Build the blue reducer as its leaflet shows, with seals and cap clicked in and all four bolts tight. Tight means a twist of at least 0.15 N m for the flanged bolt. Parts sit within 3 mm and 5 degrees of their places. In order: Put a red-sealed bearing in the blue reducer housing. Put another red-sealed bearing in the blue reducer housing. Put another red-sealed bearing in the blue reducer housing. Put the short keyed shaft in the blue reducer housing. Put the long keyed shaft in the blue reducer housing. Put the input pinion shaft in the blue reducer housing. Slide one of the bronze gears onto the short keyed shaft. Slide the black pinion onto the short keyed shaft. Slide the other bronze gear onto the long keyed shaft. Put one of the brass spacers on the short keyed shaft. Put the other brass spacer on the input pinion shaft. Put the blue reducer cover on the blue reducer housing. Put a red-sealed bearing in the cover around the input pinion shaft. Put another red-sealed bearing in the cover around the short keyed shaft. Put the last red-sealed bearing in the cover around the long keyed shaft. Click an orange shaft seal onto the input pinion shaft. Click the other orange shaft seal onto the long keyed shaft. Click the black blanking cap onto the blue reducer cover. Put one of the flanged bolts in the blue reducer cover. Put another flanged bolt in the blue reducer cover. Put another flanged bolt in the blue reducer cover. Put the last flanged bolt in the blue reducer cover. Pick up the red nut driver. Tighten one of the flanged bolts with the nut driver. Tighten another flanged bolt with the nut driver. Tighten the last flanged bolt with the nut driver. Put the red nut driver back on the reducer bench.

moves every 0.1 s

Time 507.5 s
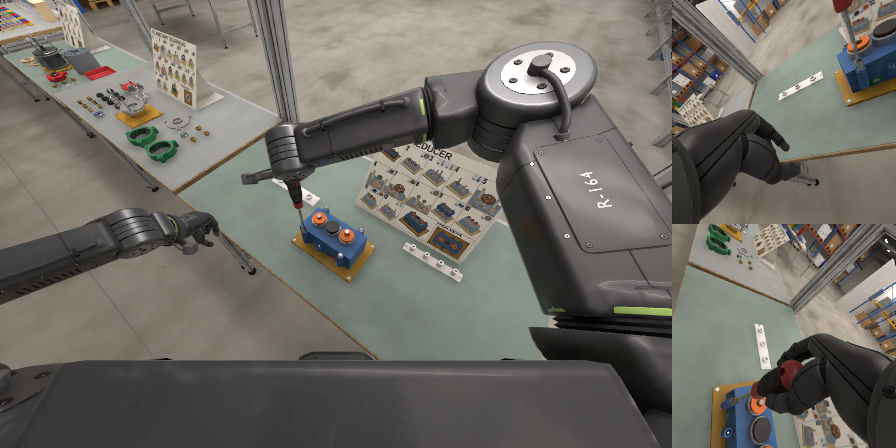C556 R476603345501600499472501596037t512514605i520565606m505562605r492535549l482535544e555537313 L421629325500600500483500401010t513476605i513444606m505463562r491466555l482467550e373559246 E500556

R502499498500431501500l500499503
R502499499500433502500m500501500l501498503
R501498500500434502500r500500502l500499502
R500497501500435503500r500500502l501499502
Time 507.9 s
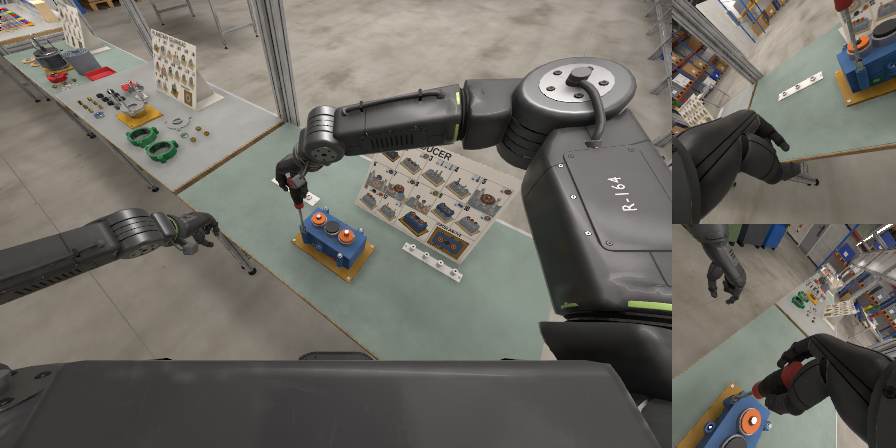C556 R476604344502600499413502550037t512514604i520564605m505564605r492534553l482533548e566541313 L420630325500600500483500401010t513476605i513444606m505463562r491466555l482467550e373559246 E500556

R500498501500434503500
R500498500500432503500r500500501l500500501e476542505
R500499498499430502500
R500498497499434502500t501504500i500497500m500497500e447514502
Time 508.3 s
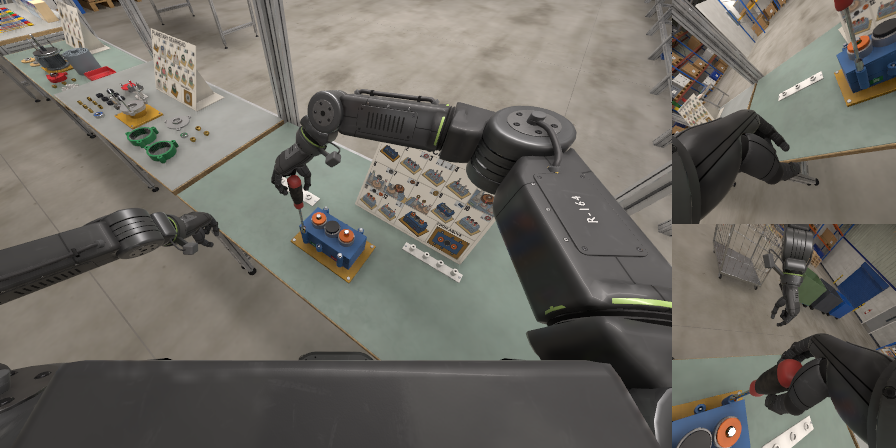C556 R476603345502600501403502477038t512514604i520564605m505564605r492534555l482532549e561554314 L420629325500600500483500401010t513476605i513444606m505463562r491466555l482467550e372559246 E500556

R500498496499451502500t501505500i500492500m500495500
R500498497499470502500t500505500i500496500e468496499
R501499498500485501500t500505500i500496500m500495500
R502499499500497500500t500504500i500496500m500495500
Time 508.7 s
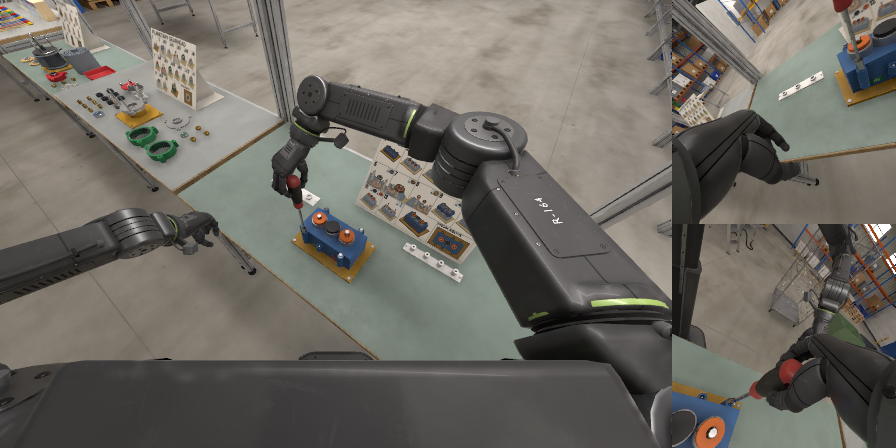C556 R476603344499600500422499438027t513519605i520559605m505559605r492534555l482532550e550555314 L421630325500600500483500401010t513476605i513444606m505463562r491466555l482467550e373559246 E500556

R502500499501521499500t500501500i499500500m501500500
R502500499501546499500t501512497i499496499m500496498r500500499l500501499e541486500 Le500501502
R502500499501564500500t502522493i499491497m500492496r500500497l501500498
R502499498500570501500t503526490i499488496m499488495l501500498e539457495
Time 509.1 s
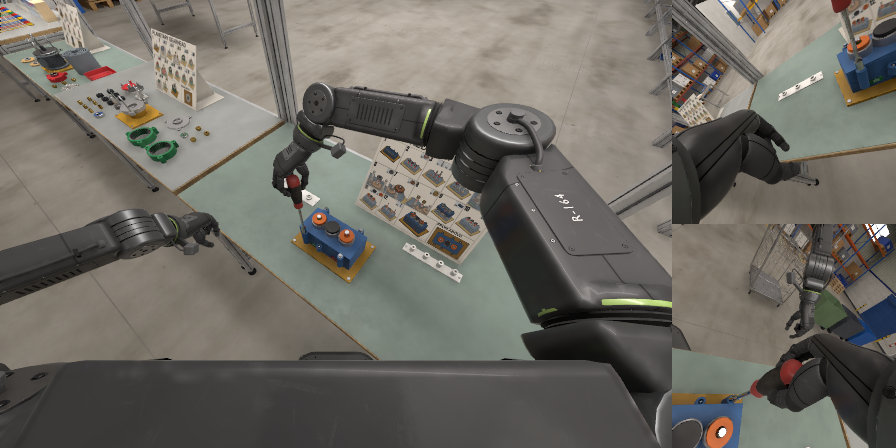C556 R476604345502600501404502471024t512521604i520558605m505558605r492534554l482533549e559551314 L421630325500600500483500401010t513476605i513444606m505463562r491466555l482467550e373559246 E500556

R502498497500566503500t503524492r500500498l501500498
R501498496500560503500t503525491i498487496m499487495r500500498l500500498
R501498496500555503500m500487496r500500498l500500498e488445489
R501499496499553502500i498487497r500500498l500500498e486468493
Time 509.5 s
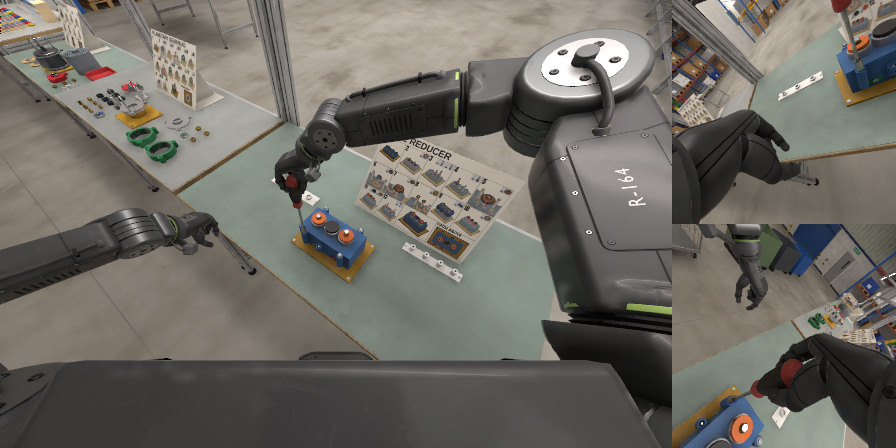C556 R476603345501600500409501541023t513522604i520557605m505557605r492534551l482533546e562532311 L420630325500600500483500401010t513476605i513444606m505463562r491466555l482467550e373559246 E500556

R501499498500554502500e489494499
R502499500501559501500r500500498l500501498
R501498501502565501500
R500498500502570500500
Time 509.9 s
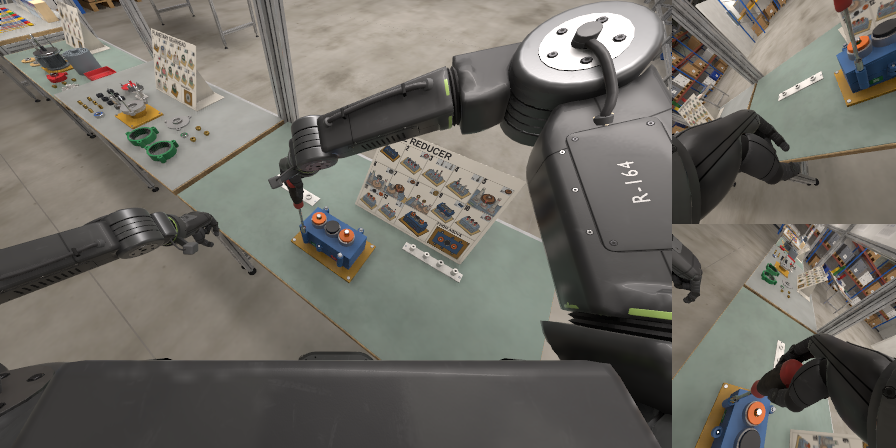C556 R476603345500600499451501587023t512521604i520557605m506557605r492534549l482534544e557529311 L421629325500600500483500401010t513476605i513444606m505463562r491466555l482467550e373559247 E500556

R499498499502573500500t503524492i498488497m499488496r500501499l500501499e450515502
R500498498502560499500e459522503
R501499497501538499500t503522493i499489497m499489496
Rt503521493m500490496r499501499l500501500
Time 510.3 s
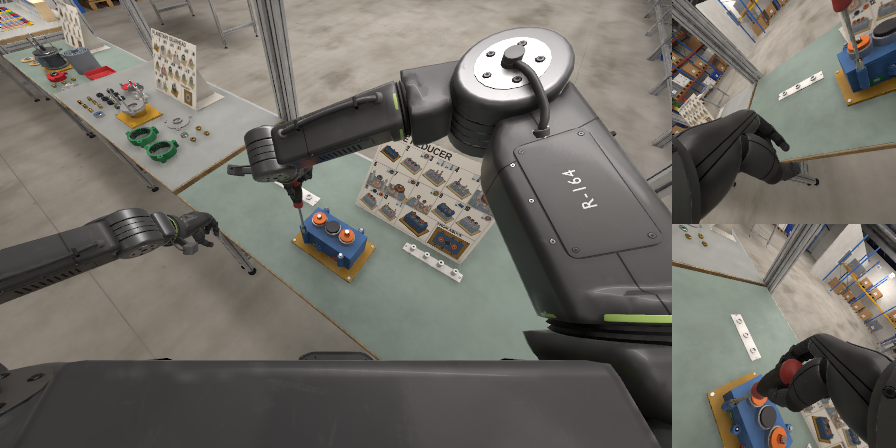C556 R476603345499600500518500598023t513521604i520557606m505557605r492534548l482535543e545535312 L421630325500600500483500401010t513476605i513444606m505463562r491466555l482467550e373559247 E500556

Rt502520493i499490496
Rt502519494i498490497m500491496
Ri498491497r500501499
R500499498500499500500t502515496i499493498m500493498
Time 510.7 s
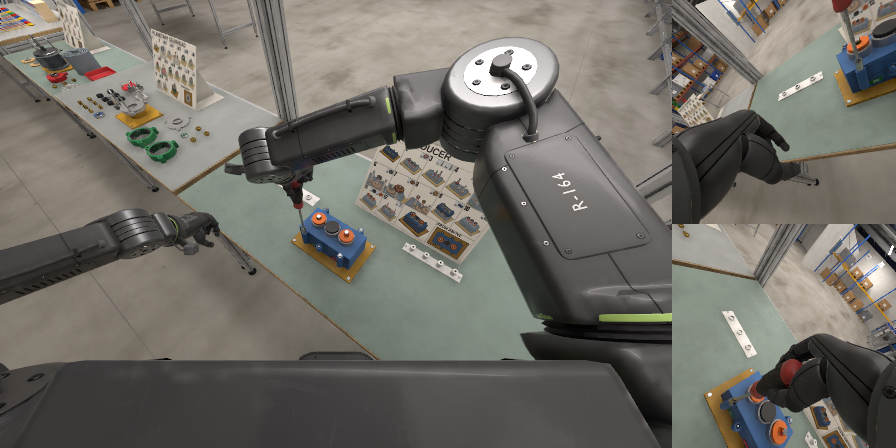C556 R476603345500600500523500597023t513521604i520557605m505557605r491535547l482535543e543536312 L421630325500600500483500401010t513476605i513444606m505463562r491466555l482467550e373559247 E500556

R500499499500498500500t500504499i500498499m500498499r500499500
R501499499500496500500t500499500i501500500m500501500r500499500e504506502
R502499499500495500500t500499500i500501500m500501500e505506502
R502499499500489500500t500499500i500502500m500502500e510505502
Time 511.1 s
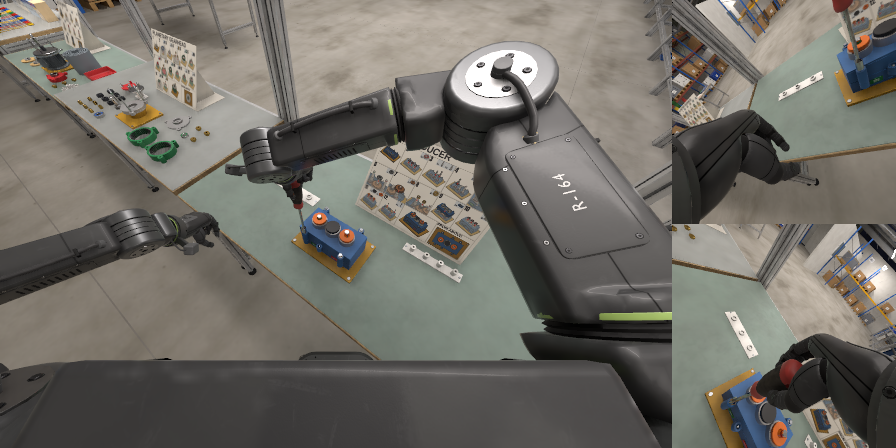C556 R476604345500600500520500598027t513519604i520558605m505559605r491535547l482535543e545537312 L421630325500600500483500401010t513476605i513444606m505463562r491466555l482467550e373559247 E500556

R502499499500472500500t500498500i500503500m500502500
R501500499500453500500t500494500i500505500m500505500r500500501l500500501
R502499499500439501500t500495500r500501504l500498502
R502499498500432501500t500498500r500499504l501498505e548506500
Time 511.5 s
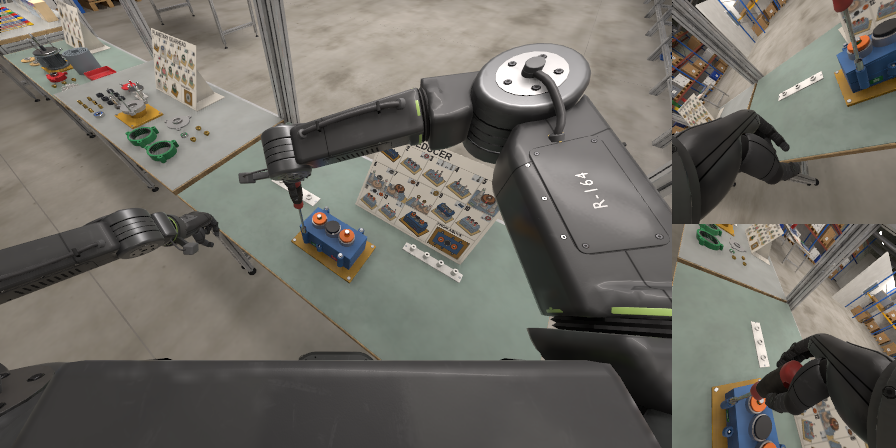C556 R476603345501600499477501597036t512514604i520563605m505563605r491535549l481535544e554537313 L421629325500600500483500401010t513476605i513444606m505463562r491466555l482467550e373559247 E500556

R503499498500430501500l500499503
R502499498500430502500r500498503l500500501
R501498500500432502500r500499503l500500501
R500497501501434503500r500500502
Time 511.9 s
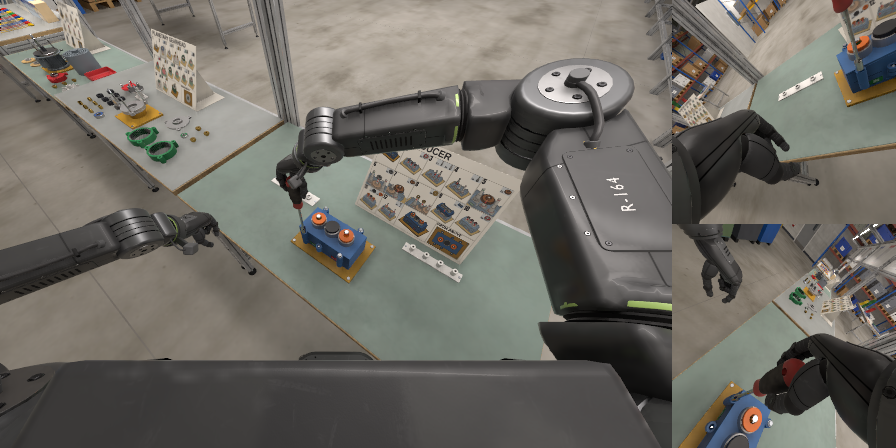C556 R476604344503600499415503553037t512514604i520564605m505564605r492533553l482534547e565541313 L420630325500600500483500401010t513476605i513444606m505463562r491466555l482467550e373559247 E500556

R500497501500434503500r500500502
R500499500500432503500l500500501
R500499499499431502500r500500501l500500501e462532503
R500499497499432502500t500502500i500498500m500498500r500501501l501499502e448513502
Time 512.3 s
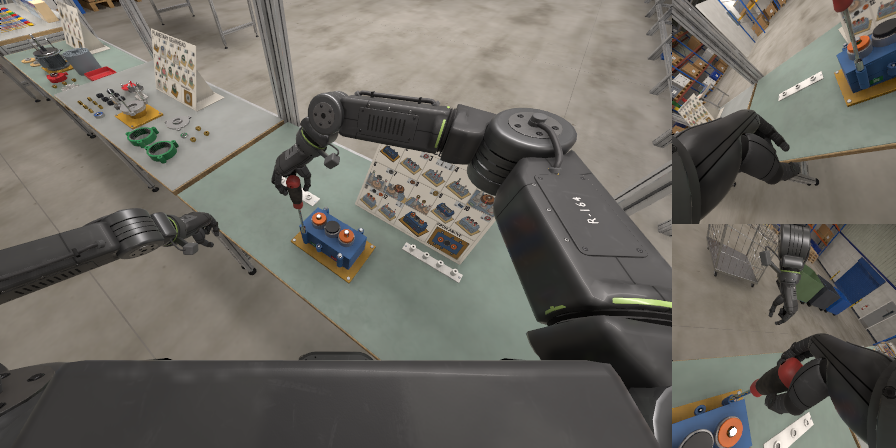C556 R476604345502600501402502481037t513515604i520564605m505564605r492533555l481533548e561555314 L420630325500600500483500401010t513476605i513444606m505463562r491466555l482467550e373559246 E500556

R500498497499447502500t500505500i500495500m500495500e451500501
R500498497499467502500t500505500
R501498498500483501500t500505500i500495500m500495500e478494500
Rt500500499i499500500m500499500
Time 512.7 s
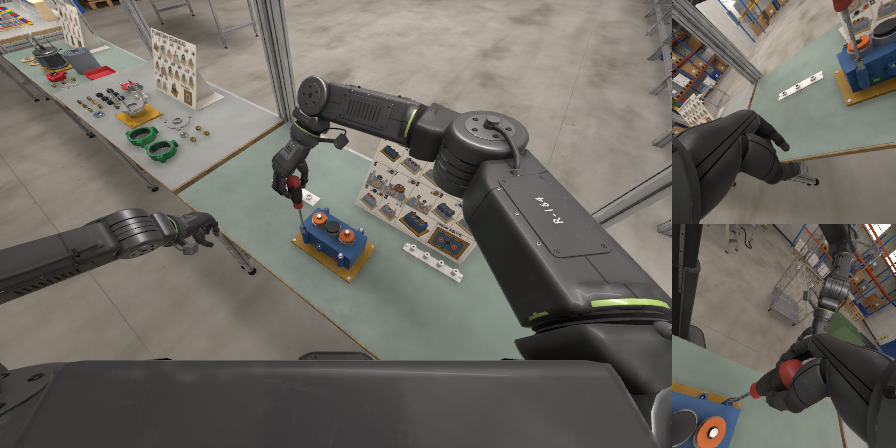C556 R476603344500600500421500438030t513518605i520560605m505560606r492534556l482532550e550554314 L421630325500600500483500401010t513476605i513444606m505463562r491466555l482467550e373559246 E500556

R502499499500516500500t501509498i499496499m500496498r500500499l500500499
R502500499500541499500t502520495i499492498m500492497r500500497l500500498
R501499499500561500500t502527491i499487496m499488495e549475498
R502498498501570500500t502525492l501500498
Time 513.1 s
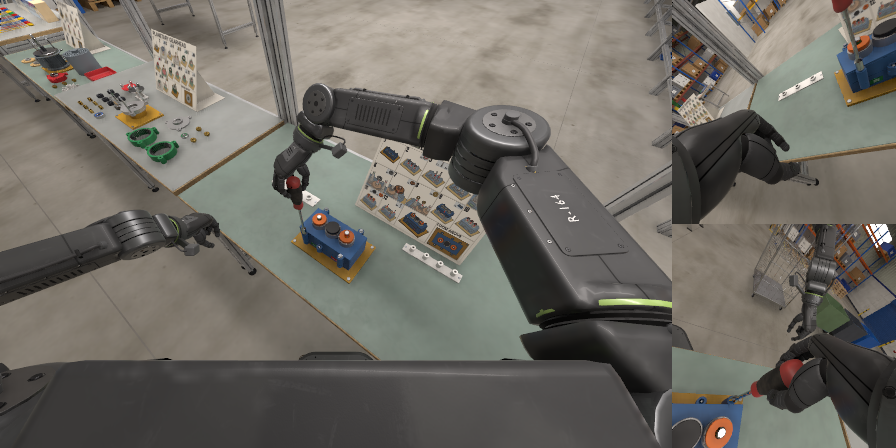C556 R476604345502600500406502467026t513520604i520559605m505559605r492534553l482533548e558551314 L421630325500600500483500401010t513476605i513444606m505463562r491466555l482467550e373559246 E500556

R502498497500567502500t502525492i498487497m500487496r500500498l501501498
R501498496500561503500r500500498e497429487
R500498497500556503500t503525491r500500498l500500498e472422481
R502499497500552502500e462432479
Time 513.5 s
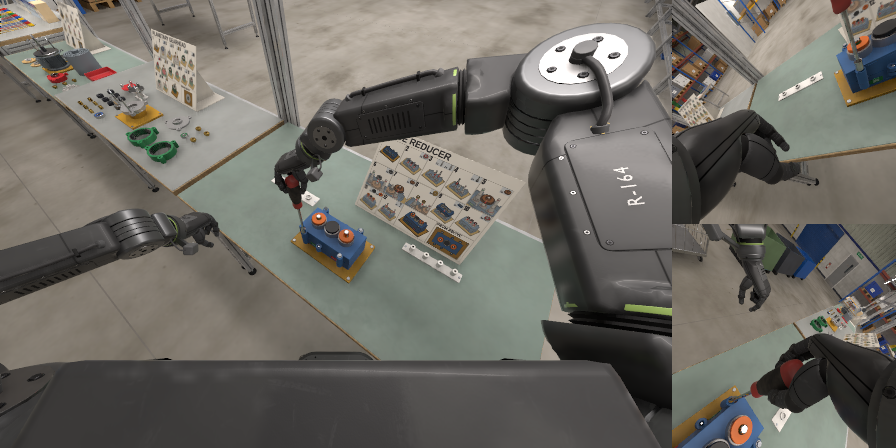C556 R475604345501600500407501537026t512520604i521558605m505559605r492534551l483533546e560530311 L420630325500600500483500401010t513476605i513444606m505463562r491466555l482467550e372559247 E500556

R503499498500549501500r500500498l500500498e471461486
R503499498500549501500e485493497
R502499499501556501500e491520508
R502499500502565500500t504525491i498487496r500501498l500501499e484532512
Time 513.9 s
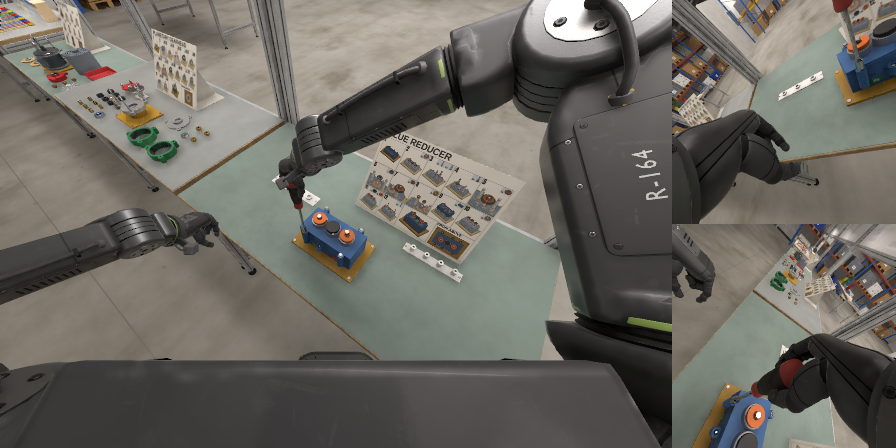C556 R477604345500600499442501582026t512521604i521558605m505559605r492534549l482533544e554522308 L421630325500600500483500401010t513476605i513444606m505463562r491466555l482467550e373559247 E500556

R501498500502571500500e471535511
R500498499502570500500e464541510
R499498498501551500500
R500499497501529499500
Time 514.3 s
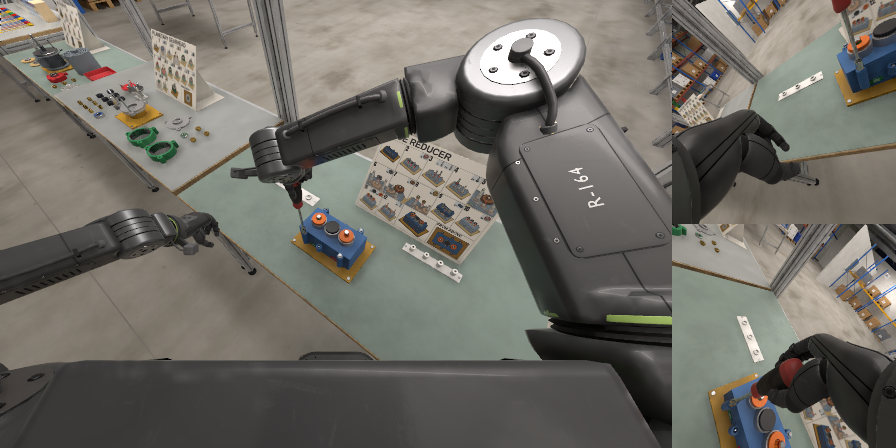C556 R476604345499600500513500599025t512521604i521558605m505559605r492535548l482534543e545533311 L421630325500600500483500401010t513476605i513444606m505463562r491466555l482467550e373559246 E500556

R502499497
hold
hold
hold
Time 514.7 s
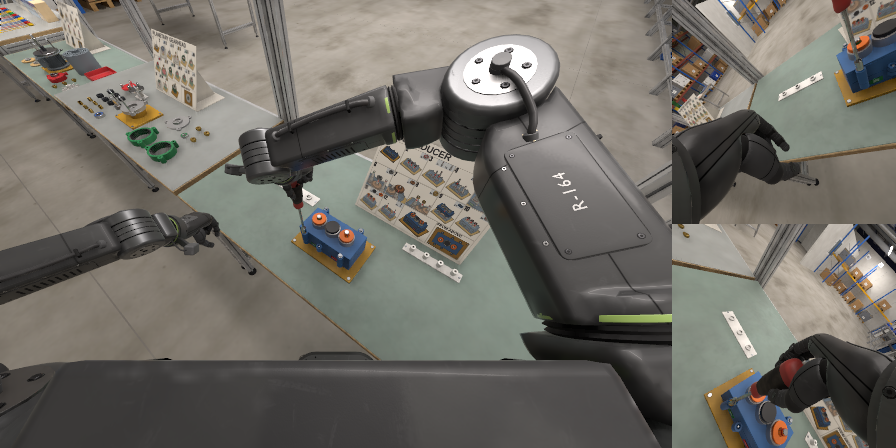C556 R476604345500600500523500597025t512521604i521558605m505559605r492535548l482534543e543535312 L421630325500600500483500401010t513476605i513444606m505463562r491466555l482467550e373559247 E500556

R501499499500498500500t502513497i498493499m500493498e503507502
R501499499500496500500t500499500i500499500m500499500
R501499499500494500500i500501500m500501500
R502499499500491500500t500499500i500502500m500502500
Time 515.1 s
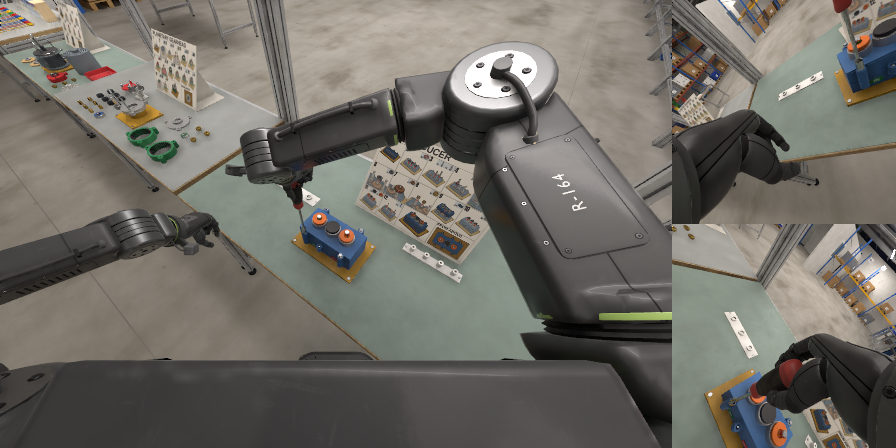C556 R476604345500600500519500598029t512518604i522559606m505560606r492535548l482534543e544537312 L421630325500600500483500401010t513476605i513444606m505463562r491466555l482467550e373559247 E500556

R502500499500474500500t500499500i500502500m500503500e523506503
R501500499500455500500t500498500i500502500m500503500
R502500499500440501500t500496500i499504500m500504500r500500502l500499502
R502499498500433501500i499503500m500502500r500499505l500499504e548505500
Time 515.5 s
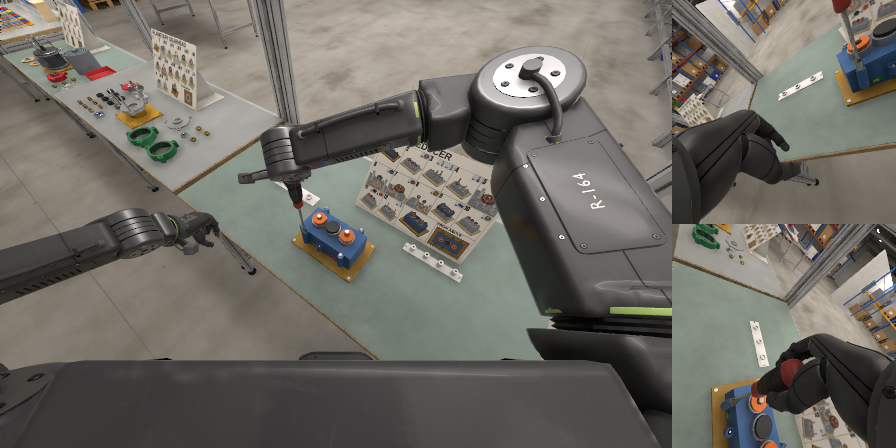C556 R476604345501600500479501598034t512516604i521563606m505564606r492535548l482534544e554538313 L421630325500600500483500401010t513476605i513444606m505463562r491466555l482467550e373559247 E500556

R503499498500430501500l500499504
R502498498500430501500i499500500
R501498500500432502500r500500502
R500497501500434503500l500500501
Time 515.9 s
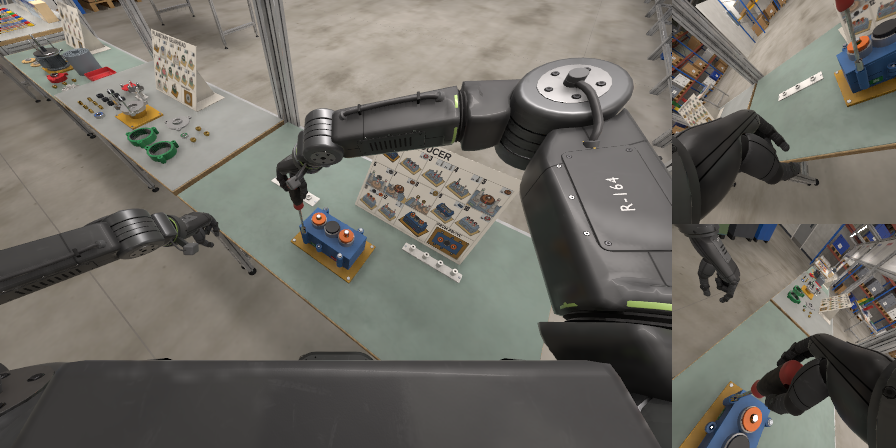C556 R476604344503600499416503555038t512514604i520564606m505565606r492534553l482533548e565541313 L420630325500600500483500401010t513476605i513444606m505463562r491466555l482467550e373559247 E500556

R500498501500434503500r500500502l500500501
R500498500500432503500l500500501
R500499499499430503500l500500501e464534503
R500499498499431502500t500502500i500497500m500498500l501500501e446520503
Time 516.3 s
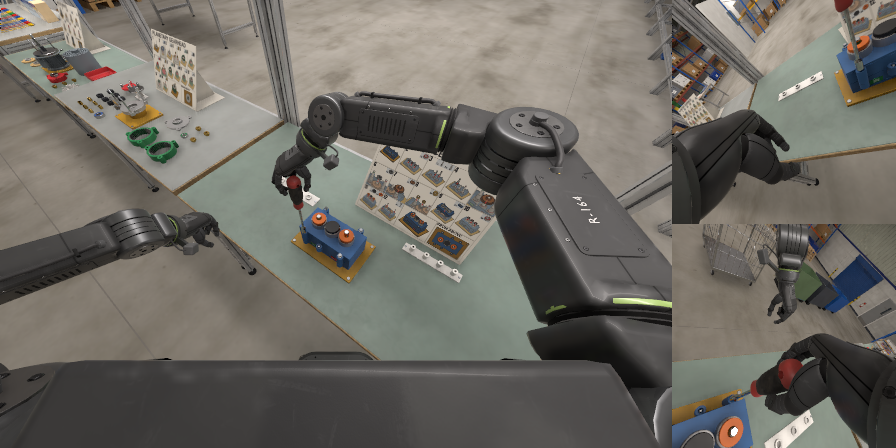C556 R476604345502600501401502483038t512514604i520564606m505565606r492534555l482533549e562554314 L420630325500600500483500401010t513476605i513444606m505463562r491466555l482467550e373559246 E500556

R500498497499445502500t500505500i500494500m500494500e450506501
R500498496499465502500i500494500
R501498497500481501500t500504500i500494500m500494500e477494500
Rt500502500i500497499m500498499
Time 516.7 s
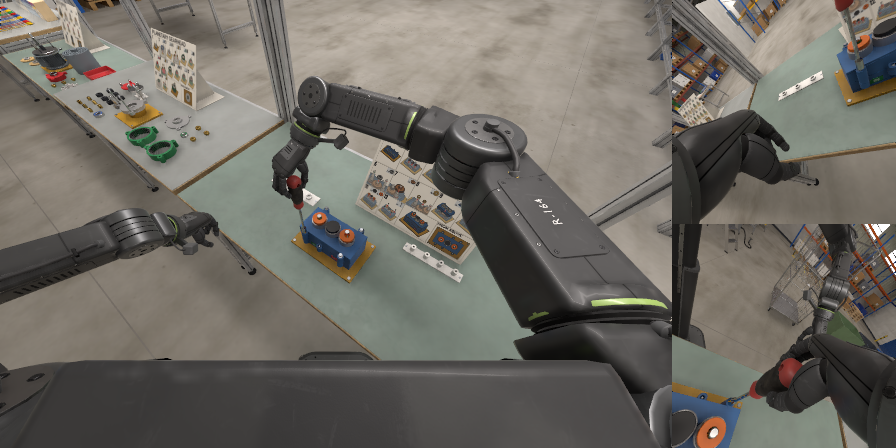C556 R476603344500600500420500440029t512517604i520559606m505559606r492534555l482533549e550555314 L421630325500600500483500401010t513476605i513444606m505463562r491466555l482467550e373559246 E500556

R503499499500513500500t501512497i499493498m500495497r500500499l500500499
R502499499500539499500t502523493i499489496m500491496r500500497l500500498
R501499499500560499500t503527491i498487496m500489496e548480499
R501498498501570500500t503525492l500500498
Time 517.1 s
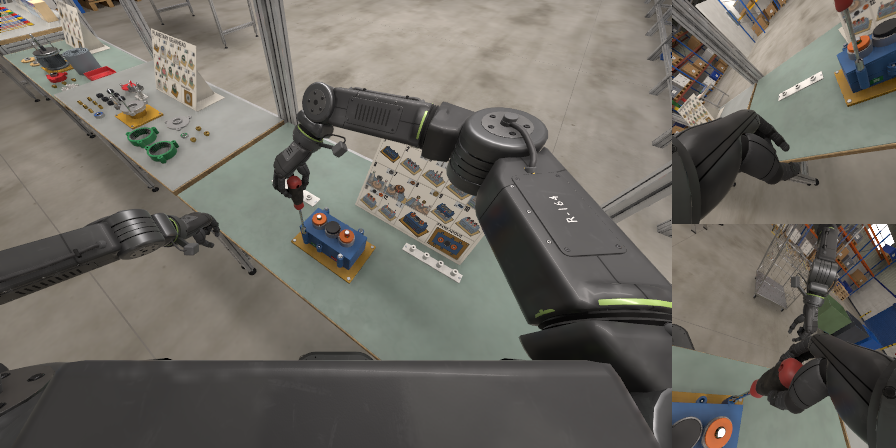C556 R476604345502600500406502465025t512520604i520558605m505557604r492534553l482533548e558552314 L421630325500600500483500401010t513476605i513444606m505463562r491466555l482467550e373559246 E500556

R501498497501568502500t504525491i498485496m499488496r500500498l501500498e527447493
R501498496500562503500r500500498
R502498497500556503500r500500498l500500498e492442489
R502499497500554502500e488462492
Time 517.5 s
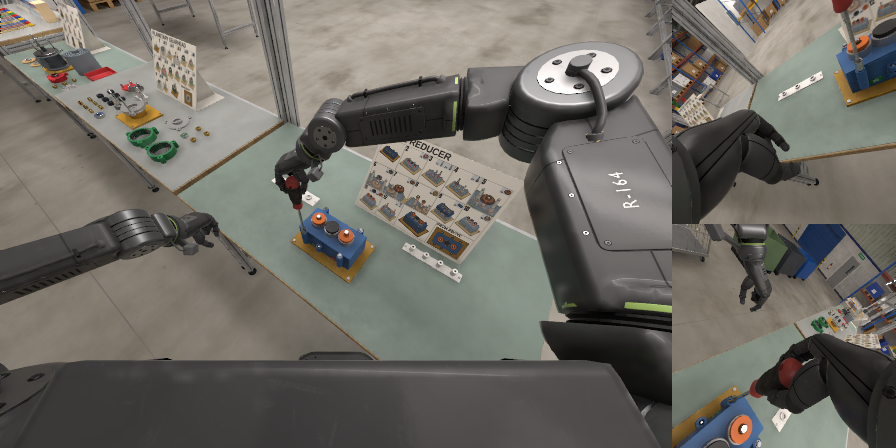C556 R476604345501600500407501537025t512520604i521558605m505556605r492533551l483533546e563534312 L420630325500600500483500401010t513476605i513444606m505463562r491466555l482467550e373559247 E500556

R502499497500555501500m500489496r500500498l500500498e490492499
R501499498501559501500
R501498500502565501500
R500498501502570501500r499501499l500501499
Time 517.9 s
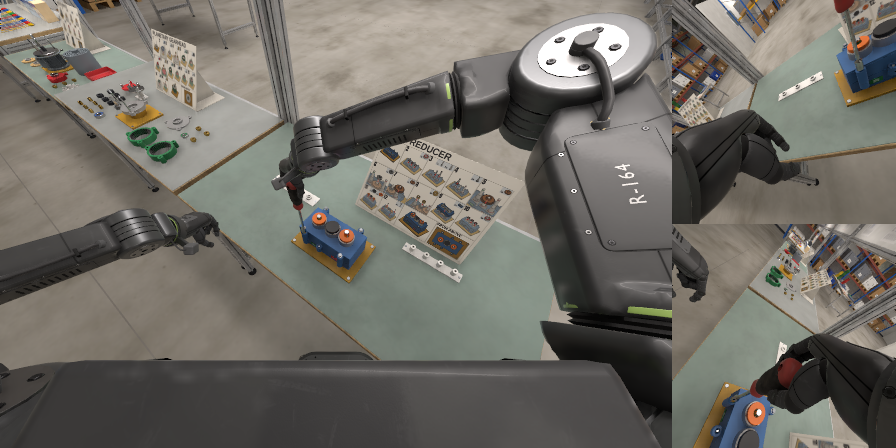C556 R476604344501600499448502585025t512520604i521558605m505556605r492533549l482533544e558531311 L421630325500600500483500401010t513476605i513444606m505463562r491466555l482467550e373559247 E500556

R499498500502573500500
R499498498502564500500e454516501
R500498497501542499500
R502499497501521499500r500501499l500501500
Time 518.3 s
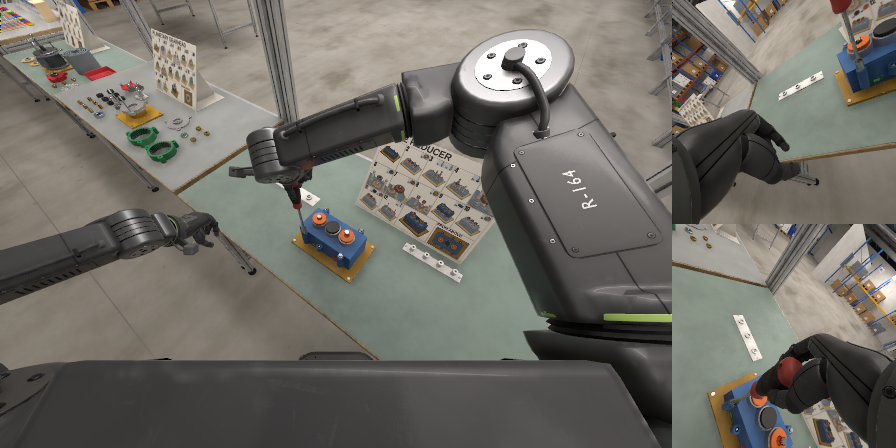C556 R476604345499600500516500599025t512520604i521558605m505557605r491534548l482534543e545535312 L421630325500600500483500401010t513476605i513444606m505463562r491466555l482467550e373559247 E500556

hold
R503499498t502519495i498488497m500492498r500501499
Rt502518495m500493498r500501499
Rt502514496i498490497m500494498
